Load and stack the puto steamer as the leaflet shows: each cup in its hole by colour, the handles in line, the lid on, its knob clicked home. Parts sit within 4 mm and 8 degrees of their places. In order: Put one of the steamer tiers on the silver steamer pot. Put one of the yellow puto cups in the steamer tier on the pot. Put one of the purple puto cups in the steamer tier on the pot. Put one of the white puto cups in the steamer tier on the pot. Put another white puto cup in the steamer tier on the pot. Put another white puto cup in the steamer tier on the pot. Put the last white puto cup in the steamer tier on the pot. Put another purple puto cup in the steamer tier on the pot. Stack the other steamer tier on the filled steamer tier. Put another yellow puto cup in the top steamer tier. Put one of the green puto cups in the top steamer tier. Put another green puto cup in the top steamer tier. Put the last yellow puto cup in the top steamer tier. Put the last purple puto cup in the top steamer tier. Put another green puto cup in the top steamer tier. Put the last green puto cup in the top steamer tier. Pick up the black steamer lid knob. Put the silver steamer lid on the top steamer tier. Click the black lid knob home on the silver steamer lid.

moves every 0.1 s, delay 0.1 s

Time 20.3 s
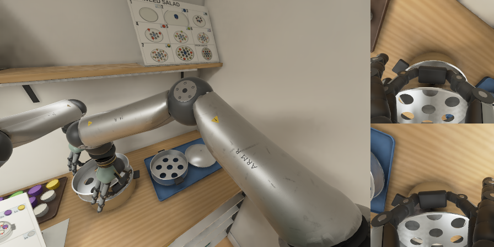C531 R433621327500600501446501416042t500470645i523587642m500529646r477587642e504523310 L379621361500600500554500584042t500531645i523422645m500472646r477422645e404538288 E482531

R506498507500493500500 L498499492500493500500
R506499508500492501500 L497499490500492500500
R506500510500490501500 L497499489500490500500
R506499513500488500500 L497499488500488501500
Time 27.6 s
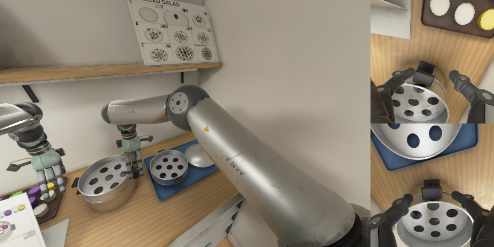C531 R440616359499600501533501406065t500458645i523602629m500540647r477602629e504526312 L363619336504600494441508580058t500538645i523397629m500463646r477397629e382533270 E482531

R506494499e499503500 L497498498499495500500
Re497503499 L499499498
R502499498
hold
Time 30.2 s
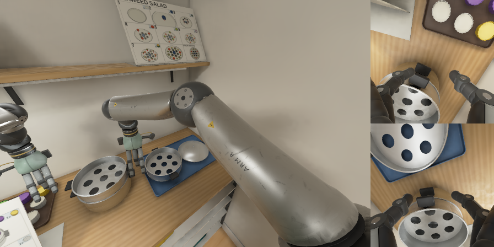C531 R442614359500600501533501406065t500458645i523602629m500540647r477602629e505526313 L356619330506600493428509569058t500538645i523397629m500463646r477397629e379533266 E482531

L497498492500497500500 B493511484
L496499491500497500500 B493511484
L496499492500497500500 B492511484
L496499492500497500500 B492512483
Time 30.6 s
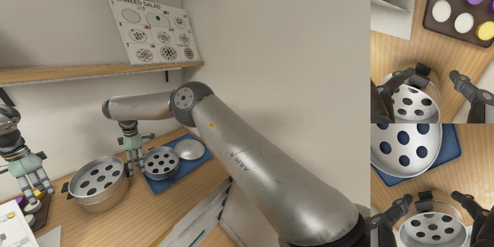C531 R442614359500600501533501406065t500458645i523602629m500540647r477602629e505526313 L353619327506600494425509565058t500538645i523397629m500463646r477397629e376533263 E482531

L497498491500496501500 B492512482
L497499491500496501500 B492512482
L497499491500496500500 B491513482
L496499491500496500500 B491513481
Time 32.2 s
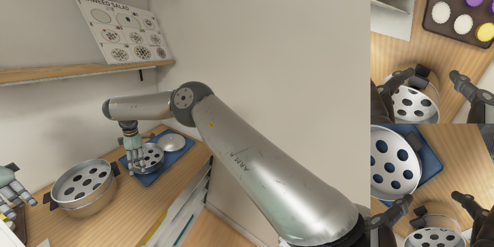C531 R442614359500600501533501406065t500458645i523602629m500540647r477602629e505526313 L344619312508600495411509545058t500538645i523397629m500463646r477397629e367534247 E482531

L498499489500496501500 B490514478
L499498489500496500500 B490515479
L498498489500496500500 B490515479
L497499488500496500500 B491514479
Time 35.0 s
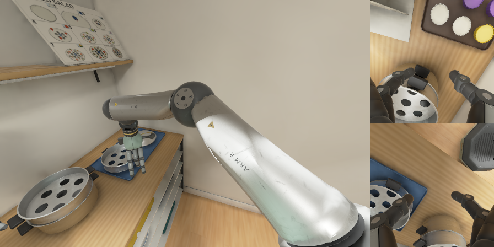C531 R442614359500600501533501406065t500458645i523602629m500540647r477602629e505526314 L339619286509600499401509510058t500538645i523397629m500463646r477397629e360536219 E482531

L502499496 B497505493
L502498496500499500500e501496501 B497504494
L502499496500499500500 B497504494
L502498497500499500500 B497504495
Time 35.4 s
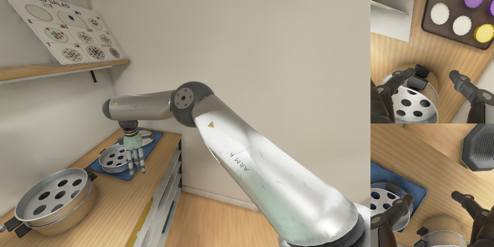C531 R442614359499600501533501406065t500458645i523602629m500540647r477602629e505526314 L339619285509600499401509508058t500538645i523397629m500463646r477397629e359535218 E482531

L501499496500499500500 B498503496
L501499497 B499502497
B499501497
L502498499
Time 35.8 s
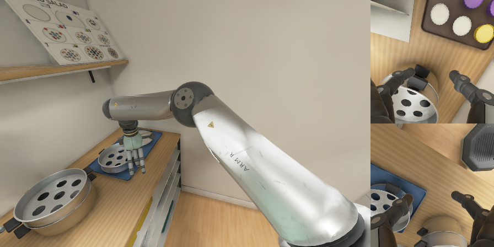C531 R442614359500600501533501406065t500458645i523602629m500540647r477602629e506526314 L339619284509600499401509508058t500538645i523397629m500463646r477397629e359536217 E482531

hold
hold
hold
hold
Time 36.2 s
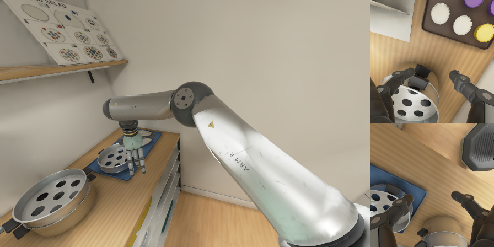C531 R442614359499600501533501406065t500458645i523602629m500540647r477602629e505526313 L339619284509600499401509508058t500538645i523397629m500463646r477397629e359536217 E482531

E506501
E527502
E559505
E593508
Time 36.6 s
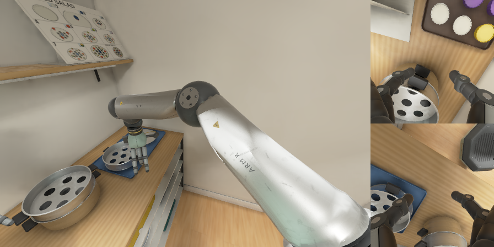C531 R455614364500600501523501403065t500458645i523602629m500540647r477602629e514526312 L345618300509600498402509517058t500538645i523397629m500463646r477397629e359536231 E488531

E619511
E632512
E631512
E614510
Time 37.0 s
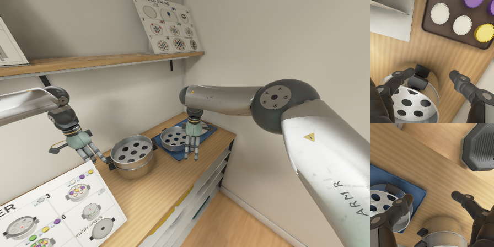C534 R531612368500600501470501404065t500458645i523602629m500540647r477602629e555525294 L403617369506600494425509565058t500538645i523397629m500463646r477397629e380534303 E518534

E584508
E549504
hold
hold
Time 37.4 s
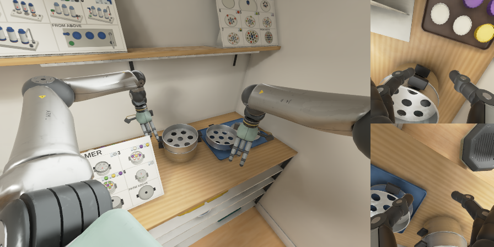C536 R569612354500600501444501417065t500458645i523602629m500540647r477602629e571524275 L448617391504600492446509584058t500538645i523397629m500463646r477397629e406534334 E535535

hold
hold
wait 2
L494502502500497500500
L486507506500493499500
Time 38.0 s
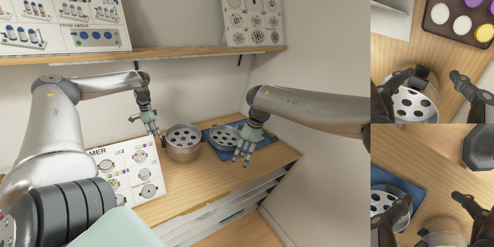C536 R571612353500600501444501417065t500458645i523602629m500540647r477602629e572524275 L449617391504600492447509584058t500538645i523397629m500463646r477397629e407534335 E536535

L480511509499490499500
L476514512499488499500
L474516515499486499500
L471518516499484498500
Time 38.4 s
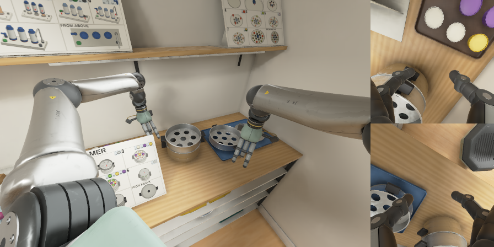C536 R571612353500600501444501417065t500458645i523602629m500540647r477602629e572524275 L440623397507599491434511574058t500538645i523397629m500463646r477397629e407538336 E536535

L470518516499484498500
L468519516499484499500e509515509
L470520516499484499500e512518511
L474522513499485499500
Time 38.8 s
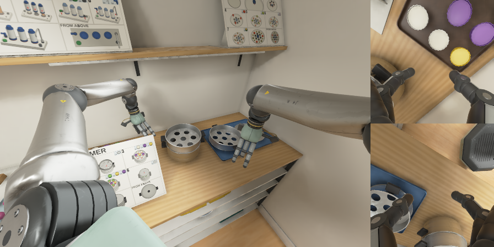C536 R571612353500600501444501417065t500458645i523602629m500540647r477602629e572524275 L425633405513599491417515553058t500538645i523397629m500463646r477397629e409544339 E536535

L480521510500487499500
L485519506500489499500
L490514503500492499500
L494511502501494500500
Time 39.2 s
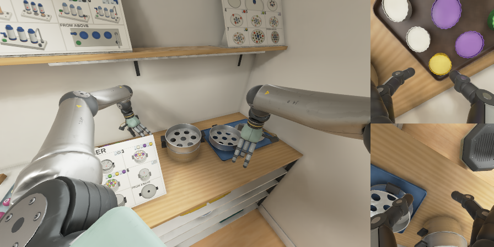C536 R571612353500600501444501417065t500458645i523602629m500540647r477602629e572524274 L418642409516598492409518538058t500538645i523397629m500463646r477397629e413549341 E536535

L497505500501497500500
L499501498
hold
hold
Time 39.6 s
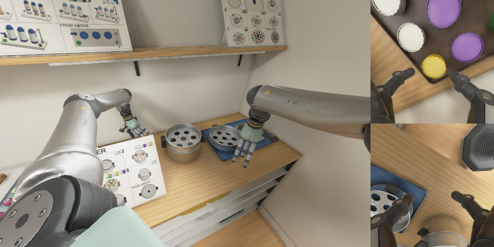C536 R571612353500600501444501417065t500458645i523602629m500540647r477602629e572524275 L417643410516598493408517536058t500538645i523397629m500463646r477397629e413551342 E536535

hold
hold
L501498498
hold
L501498497
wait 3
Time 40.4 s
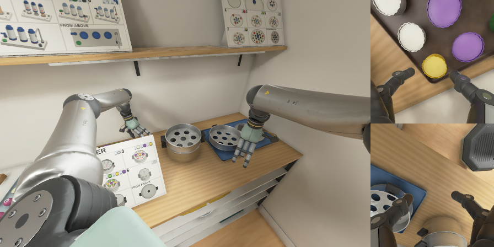C536 R571612353500600501444501417065t500458645i523602629m500540647r477602629e572524275 L417643410516598493408517536058t500538645i523397629m500463646r477397629e413550341 E536535

L500504497
L500509496500499500500
L499511496
L499510497e507512505
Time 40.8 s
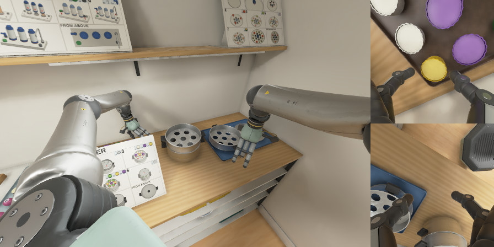C536 R571612353500600501444501417065t500458645i523602629m500540647r477602629e572524275 L417647409516598493408517535058t500538645i523397629m500463646r477397629e413552341 E536535

Re496503502 L500508498500500500500e509513505
L500507497
L501502499
L500498498
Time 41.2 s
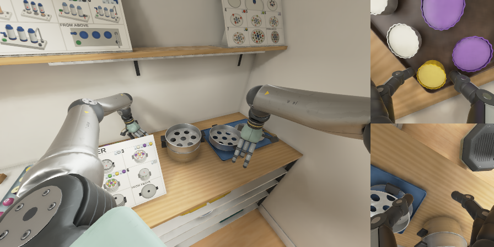C536 R571612353500600501444501417065t500458645i523602629m500540647r477602629e572524274 L417650410516598493408517535058t500538645i523397629m500463646r477397629e414555342 E536535

hold
hold
Lt500498500m500502500
Lt500495500m500505500
hold
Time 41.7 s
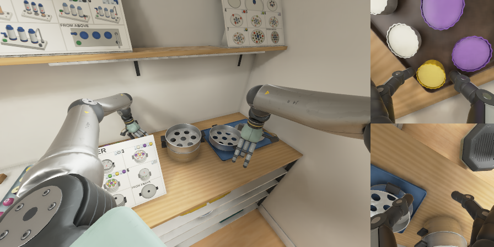C536 R571612353500600501444501417065t500458645i523602629m500540647r477602629e572524274 L416650410516598493408517535055t500537645i523397629m500464646r477397629e414555342 E536535

Lt500495500m500505500
Lt500495500m500505500
Lt500497500i500501501r500501501
Lt500499500i500500499m500501500r500500499
Lt500499500i500501500m500502500r500501500
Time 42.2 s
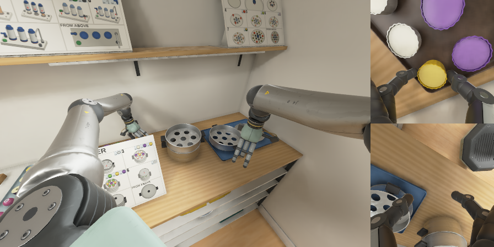C536 R571612353500600501444501417065t500458645i523602629m500540647r477602629e572524275 L416650410516598493408517535045t500532645i523398629m500470646r477398629e414555342 E536535

Lt500495499i500502502m500508499r500502502
Lt500491498i500504503m500513497r500504503
Lt500490498i500506505m500514497r500506505
Lt500490498i500506505r500506505
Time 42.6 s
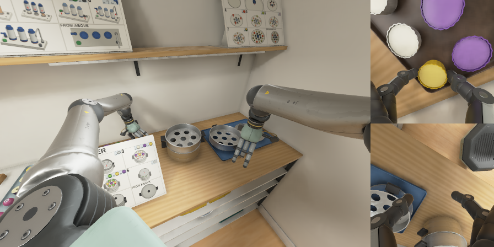C536 R571612353500600501444501417065t500458645i523602629m500540647r477602629e572524274 L416650410516598493408517535042t500531645i523401632m500472646r477401632e414555342 E536535

Lt500492499i500506505m500511498r500506505
Lt500493499i500507505m500509498r500507505
Lt500495499i500507505m500507498r500507505
Lt500497499i500506504m500505499r500506504
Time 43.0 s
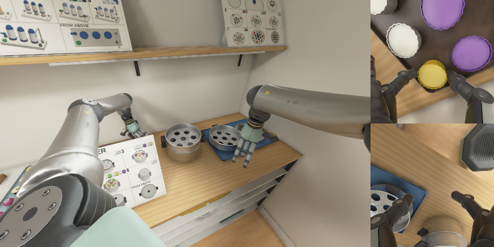C536 R571612353500600501444501417065t500458645i523602629m500540647r477602629e572524274 L416650410516598493408517535042t500531645i523409638m500471646r477409638e414555342 E536535

L500497498i500503502m500503500r500503502
L500495498i500499499m500504499r500499499
L500492498t500495500m500507499
L500491497t500495499i500500499m500508498r500500499
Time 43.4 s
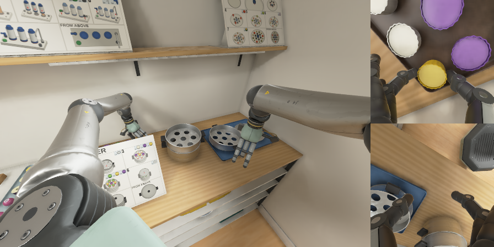C536 R571612353500600501444501417065t500458645i523602629m500540647r477602629e572524274 L416649410516598493408517535043t500531645i523411639m500471647r477411639e414555342 E536535

Li500503502m500509498r500503502
Lm500507498
Lt500496499i500501501m500506499r500501501
L501498498i500499499m500505499r500499499
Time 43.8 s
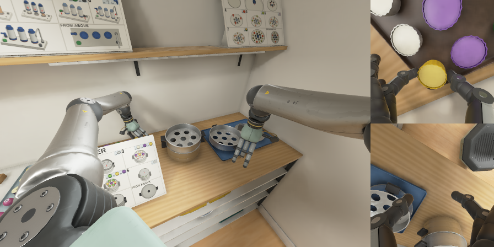C536 R571612353500600501444501417065t500458645i523602629m500540647r477602629e572524275 L416647410516598493408517535042t500531645i523413641m500471646r477413641e413554342 E536535

L501497498
L501491497i500498499r500498499
L502483497m500506499
L504475497
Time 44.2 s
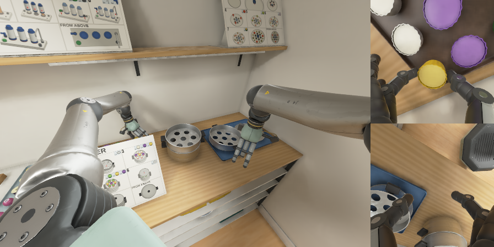C536 R571612353500600501444501417065t500458645i523602629m500540647r477602629e572524274 L416645409516598493408517535042t500531645i523411639m500471646r477411639e413553341 E536535

L509471495i500501500r500501500
L520471493
L532472492i500501500r500501500
L539473492
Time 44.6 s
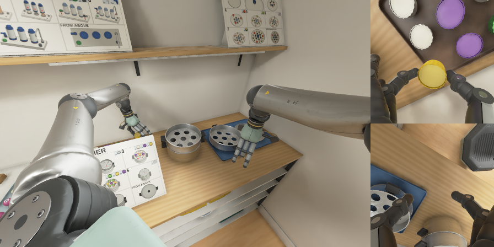C536 R571612353500600501444501417065t500458645i523602629m500540647r477602629e572524274 L423634408516598494408517535042t500531645i523412640m500471646r477412640e410548339 E536535

L542473492
L543472492
L544472492
L544476491
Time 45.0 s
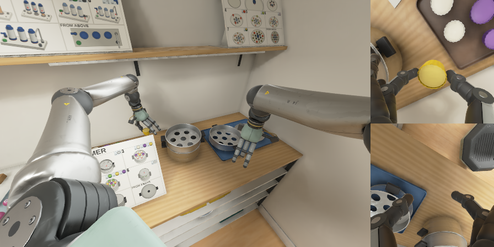C536 R571612353500600501444501417065t500458645i523602629m500540647r477602629e572524274 L443621405516599493408517535042t500531645i523412640m500471646r477412640e411541339 E536535

L544480491e517484506
L545486491e519487507
L548491491e520492508
L548496490e521496509
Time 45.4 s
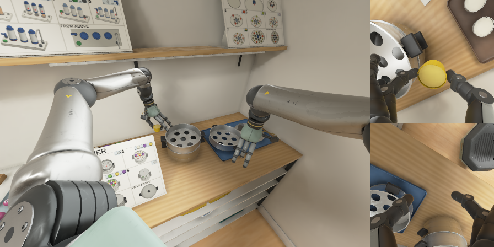C536 R571612353500600501444501417065t500458645i523602629m500540647r477602629e572524275 L461615403516599493408517535042t500531645i523412640m500471646r477412640e418536342 E536535

L549498489e523496509
L550499490e527497509
L549499491e530498510
L546503492e529500509
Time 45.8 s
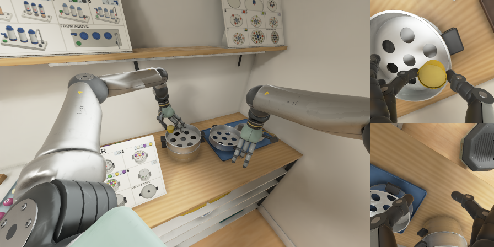C536 R570612353500600501444501417065t500458645i523602629m500540647r477602629e571524275 L482615399516599493408517535042t500531645i523412640m500471646r477412640e428534345 E536535

L539509493e525503508
L525516494e517507506
L512520496
L502518497
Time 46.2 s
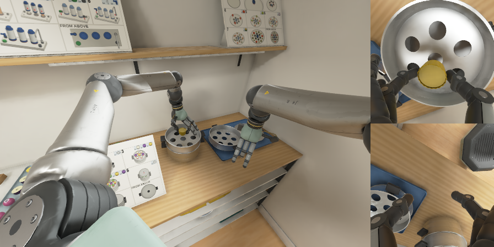C536 R570612353500600501444501417065t500458645i523602629m500540647r477602629e571524275 L496620397515599493408517535042t500531645i523412640m500471646r477412640e435537348 E536535

L500513499
L500506499
L500501499
L500499498
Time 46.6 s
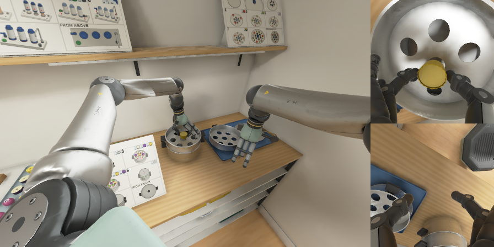C536 R570612353500600501444501417065t500458645i523602629m500540647r477602629e571524274 L497625397516598493408517535042t500531645i523412640m500471646r477412640e435538348 E536535

hold
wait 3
L500499499
hold
hold
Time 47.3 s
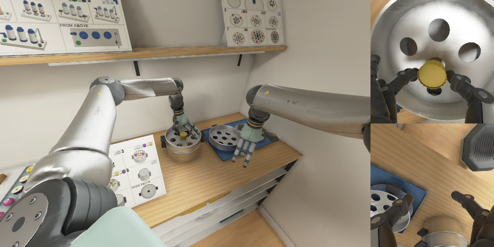C536 R570612353500600501444501417065t500458645i523602629m500540647r477602629e571524275 L496626397516598493408517535042t500531645i523412640m500471646r477412640e435539348 E536535

hold
L498499497
L497501497
L498503497
L500504498
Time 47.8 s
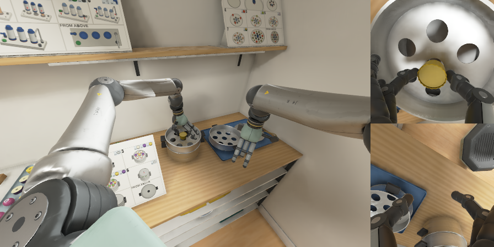C536 R570612353500600501444501417065t500458645i523602629m500540647r477602629e571524275 L496627397516598493408517535042t500531645i523412640m500471646r477412640e434539348 E536535

L500504499
L500503498
L500501498
hold
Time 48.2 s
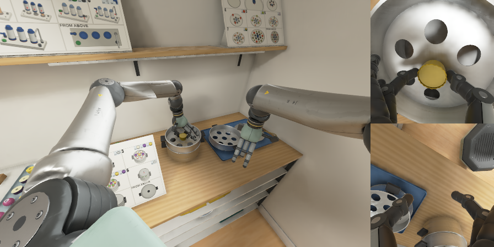C536 R570612353500600501444501417065t500458645i523602629m500540647r477602629e571524275 L495629397516598493408517535042t500531645i523412640m500471646r477412640e434540348 E536535

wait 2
Lt500498500m500503500
Lt500499500m500501500
Lt500501500m500499500
Lt500501500
